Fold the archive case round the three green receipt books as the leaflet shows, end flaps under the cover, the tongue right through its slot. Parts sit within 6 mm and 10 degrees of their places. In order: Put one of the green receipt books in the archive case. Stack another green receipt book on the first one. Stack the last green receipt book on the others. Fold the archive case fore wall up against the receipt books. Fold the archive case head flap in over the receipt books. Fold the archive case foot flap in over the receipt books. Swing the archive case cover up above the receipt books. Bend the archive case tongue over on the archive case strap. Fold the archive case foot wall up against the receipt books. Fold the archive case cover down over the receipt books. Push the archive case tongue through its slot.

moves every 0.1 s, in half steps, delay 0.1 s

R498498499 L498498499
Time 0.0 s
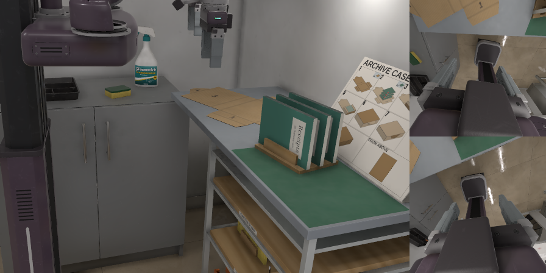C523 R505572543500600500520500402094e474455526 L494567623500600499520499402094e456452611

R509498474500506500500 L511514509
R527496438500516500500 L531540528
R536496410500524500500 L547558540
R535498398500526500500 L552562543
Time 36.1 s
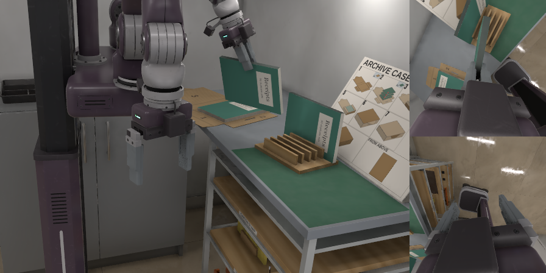C523 R482599434500600500421500438094e474482470 L536584581544589491437524426013e471476594

L481512562478470502500
Re499500498 L483508561478468502500e496504528
L485510561478468502500e498508528
Re499500498 L488510558479468500500e498512530
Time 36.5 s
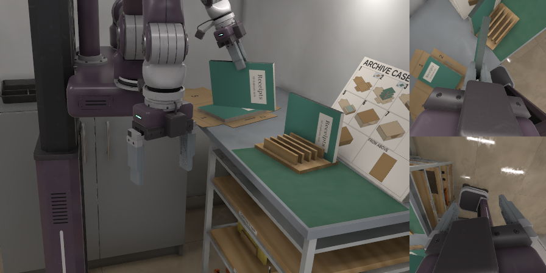C523 R482599434500600500421500438094e474482470 L532587594545588486455508411013e472475601

Re501498496 L489510555480470502500e502510529
Re501498496 L491510553478470502500e505512532
Re501498496 L490508551477470500500e503512532
Re501498496 L488510550477470500500e503514532
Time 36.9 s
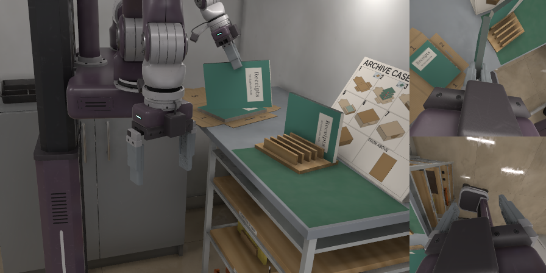C523 R482599434500600500421500438094e474482469 L530589605548586481476492403013e473478608

L485512548475470501500
L486512550475470501500
L486512552475470499500
L488512551477470499500
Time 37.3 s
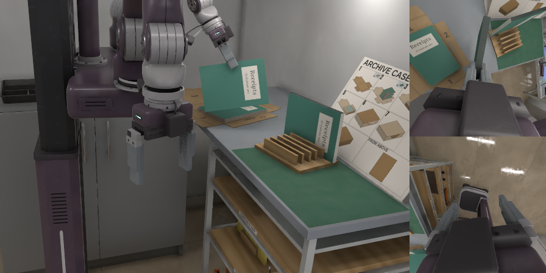C523 R482599434500600500421500438094e474482469 L527592616552582476498473404013e474481616

L486512552476472497500
L488508550474472497500
L488506551472472496500
L489506553473474493500
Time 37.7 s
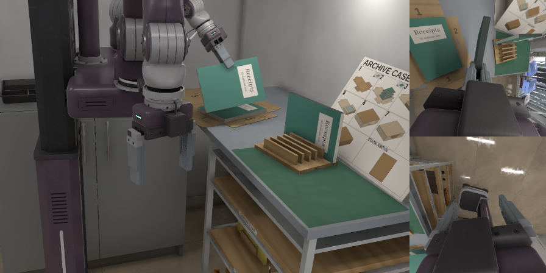C523 R482599435500600500421500438094e474482469 L524595626559576473517455412013e475485628

L489506555473474493500
L491506555473476493500
L492508557472476491500
L490508557472478490500
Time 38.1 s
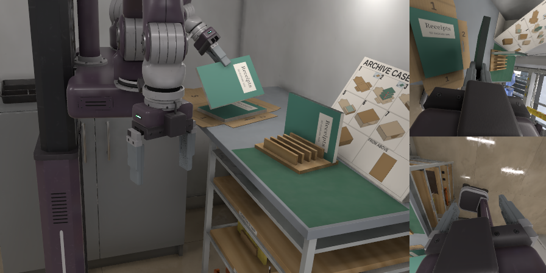C523 R482599435500600500421500438094e474482469 L522596638568567470530437428013e473491641

L488510560471480488500
L488512564469482486500
L490524565468484484500
L495538560468490482500
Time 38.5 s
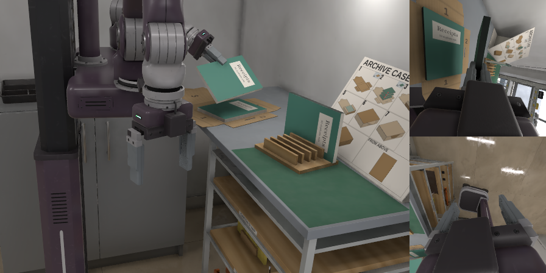C523 R482599435500600500421500438094e474482469 L520599651578553467533421449013e469501655

L503552545466498483500
L512562528468506484500
L519576515476510488500
L522582512486508494500
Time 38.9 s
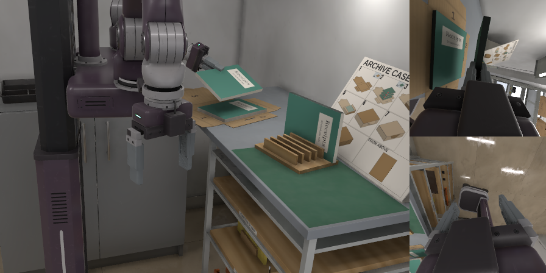C523 R482599435500600500421500438094e474482469 L521610661584534457523407471013e467523670

L517558508494504495500
L509522502
L501500498500500500500
hold
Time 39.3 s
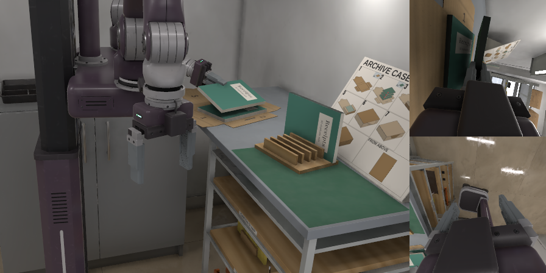C523 R482599435500600499421499438094e474482469 L524622663583528452519405476013e470539674

L499496498
hold
hold
hold
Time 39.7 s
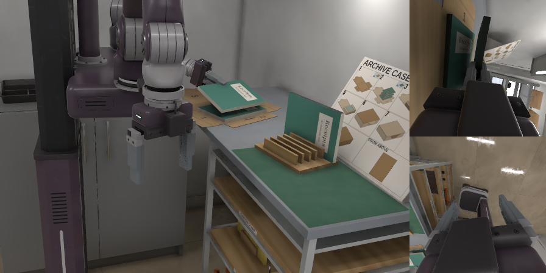C523 R482599435500600499421500438094e474482469 L524622663582529451519405476013e470539674

L499496498
L501496496497500497500
hold
hold
hold
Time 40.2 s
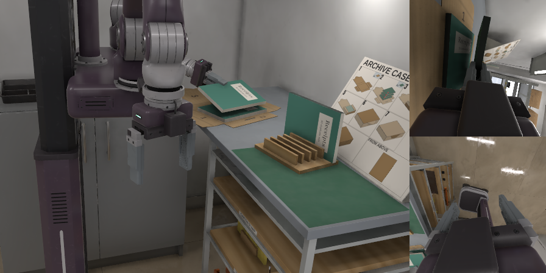C523 R482599435500600499421500438094e474482469 L524622662583528451518404477013e470539674

L499508498500498500500
L499520496501496498500
L501522496
L499516498500498500514
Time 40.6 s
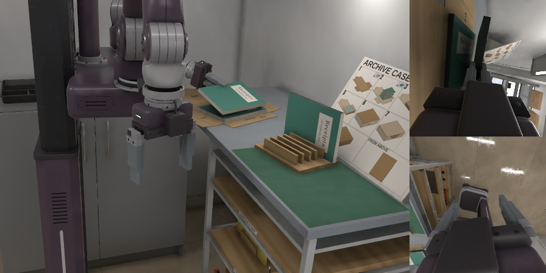C523 R482599435500600499421500438094e474482469 L524624662583528453518405476013e470541674

L500506500500498500507
hold
L499500498500500500500
L499500498502500501506
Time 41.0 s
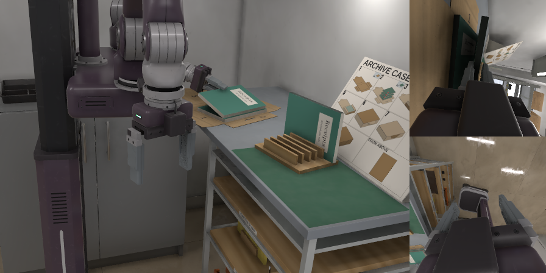C523 R482599435500600499421500438094e474482469 L524627662584528454518405476020e470543674

L499508498511500509500
L501518498522500517512
L501522498527500521500
L500520500528500523503
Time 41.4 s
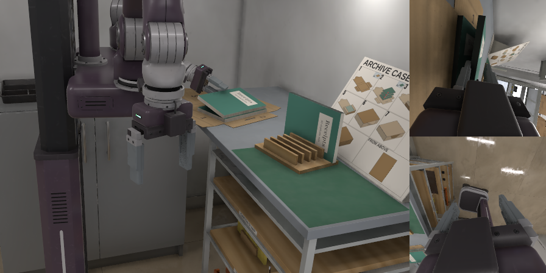C523 R482599435500600499421499438094e474482469 L525629662582537456524408469032e472540673

L495512506525500522500
L492504509524502518503
L491500511524502518500
L489502514522500517500
